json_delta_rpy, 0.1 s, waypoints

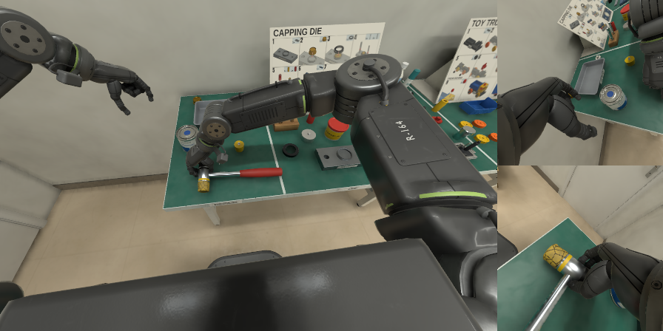R 417 93 27, -1 -15 -99, -2 99 -15, 22, tips 14 24 103, 20 60 105, 4 57 104, -8 36 47, -18 35 43. L 540 232 202, 0 0 -100, -71 71 0, 38, tips 13 -4 105, 13 -74 106, 5 -36 63, -8 -34 56, -17 -33 50. Base. Camera 124 -8 486, 54 -7 -84, -13 -99 0

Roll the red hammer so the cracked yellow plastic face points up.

{"right": {"position": {"x": -0.1, "y": -0.1, "z": 8.9}, "rotation": {"roll": -0.7, "pitch": 0.1, "yaw": 0.0}, "grip": 0.09, "thumb": {"thumb_x": 1.8, "thumb_y": 36.9, "thumb_z": -20.0}, "index": {"index_x": -2.9, "index_y": -22.4, "index_z": -7.5}, "middle": {"middle_x": 0.7, "middle_y": -17.2, "middle_z": -8.6}, "ring": {"ring_x": -0.1, "ring_y": -0.3, "ring_z": -0.3}, "little": {"little_x": 0.6, "little_y": -0.9, "little_z": -0.1}}, "left": {"position": {"x": -0.2, "y": -0.2, "z": 0.2}, "rotation": {"roll": 0.1, "pitch": 0.0, "yaw": 0.0}, "thumb": {"thumb_x": 0.0, "thumb_y": 0.2, "thumb_z": 0.0}, "index": {"index_x": -0.1, "index_y": -0.2, "index_z": 0.0}, "middle": {"middle_x": 0.0, "middle_y": -0.2, "middle_z": 0.4}, "ring": {"ring_x": -0.1, "ring_y": -0.4, "ring_z": -0.3}, "little": {"little_x": -0.3, "little_y": -0.1, "little_z": -1.0}}, "base": {"forward": -0.1, "left": 0.7, "turn_left": 0.0}}
